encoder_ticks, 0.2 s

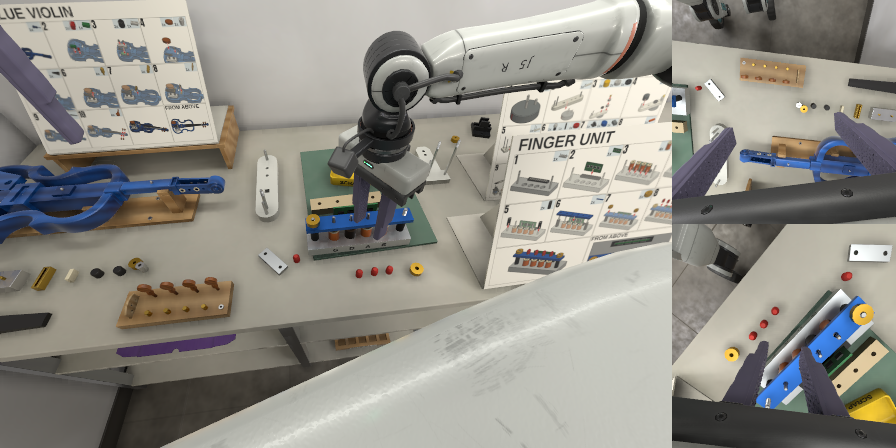R joints 107 49 -106 121 -82 82 -40, 382 -192 130, 0 0 -100, 94 33 0, 41. L joints 112 36 -81 80 -75 115 -131, 483 219 346, 0 0 -100, 0 100 0, 128. Torso joints 398. Base. Head -22 53. Camera 139 -27 509, 56 -22 -80, -37 -93 0
3265,2607,838,3422,1114,2978,1595,41,3325,2463,1132,2963,1197,3354,556,128,398,0,0,2048,1799,2651

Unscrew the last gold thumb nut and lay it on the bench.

3270,2521,837,3345,1141,2967,1892,41,3323,2465,1131,2966,1197,3352,557,128,399,0,0,2048,1799,2651
